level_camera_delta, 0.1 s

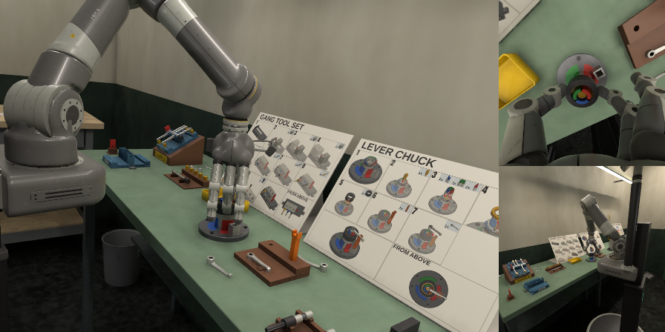R -15 310 886, 2 100 0, -3 0 -100, 52, tips 0 -38 175, 30 94 176, 0 37 178, -30 95 176. Base. Camera 390, 3 24 97, 99 -12 0

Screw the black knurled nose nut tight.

R496499500500501501486t500503499i500500500m500494499r500500500 B500500500
